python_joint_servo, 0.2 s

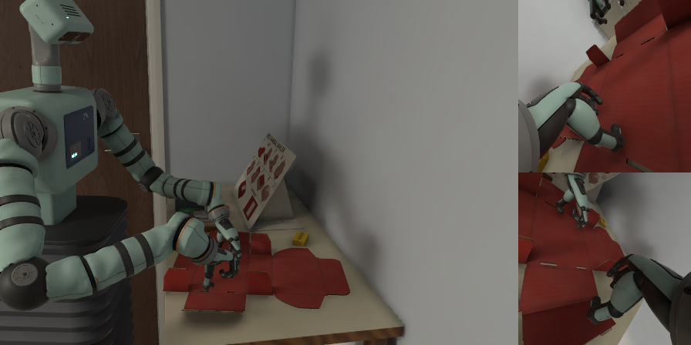R joints 21 44 -25 106 73 -68 10, 462 -196 72, 7 7 -99, 72 69 10, 29, tips 15 11 90, 13 69 92, 5 36 62. L joints 27 22 -37 94 52 -66 15, 465 45 12, 7 -7 -100, -68 72 -10, 31, tips 18 -9 91, 13 -69 92, 5 -37 63. Torso joints 331. Base. Camera 529 -1098 610, 1 96 -28, 100 0 3
right.servo_j([0.364, 0.766, -0.434, 1.857, 1.278, -1.186, 0.166])
right.gripper.move(0.029)
right.move_thumb(0.015, 0.011, 0.090)
right.move_index(0.013, 0.069, 0.092)
right.move_middle(0.005, 0.036, 0.062)
left.servo_j([0.466, 0.386, -0.642, 1.644, 0.909, -1.149, 0.260])
left.gripper.move(0.031)
left.move_thumb(0.018, -0.009, 0.091)
left.move_index(0.013, -0.069, 0.092)
left.move_middle(0.005, -0.037, 0.063)
torso.move(0.331)
base.move(0.000, 0.000, 0.000)

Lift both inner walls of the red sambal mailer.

right.servo_j([0.413, 0.638, -0.513, 1.863, 1.128, -1.238, 0.299])
right.move_thumb(0.013, 0.010, 0.091)
left.servo_j([0.471, 0.461, -0.595, 1.759, 1.001, -1.239, 0.306])
left.gripper.move(0.032)
left.move_thumb(0.015, -0.009, 0.091)
